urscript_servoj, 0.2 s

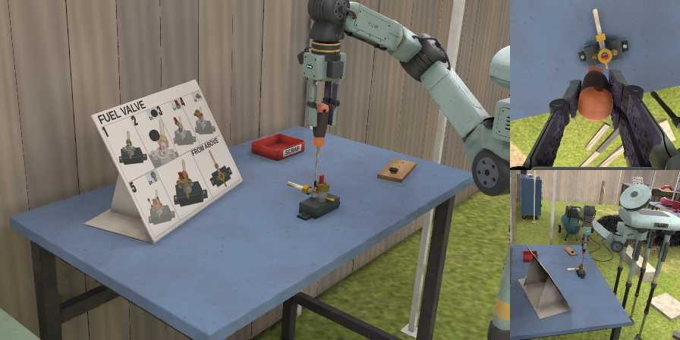R joints 18 121 -65 94 -55 109 96, 554 271 244, 0 0 -100, -12 -99 0, 32. Torso joints 586. Base. Camera -384 1311 631, 70 -63 -35, -66 -75 3
servoj([0.3159, 2.1161, -1.1302, 1.6449, -0.9586, 1.9016, 1.6779])
rq_move(187)
set_torso([0.586])
set_base([0.000, 0.000, 0.0000])

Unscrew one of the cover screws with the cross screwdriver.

servoj([0.3137, 2.1088, -1.1273, 1.6491, -0.9642, 1.9040, 1.8489])
rq_move(255)
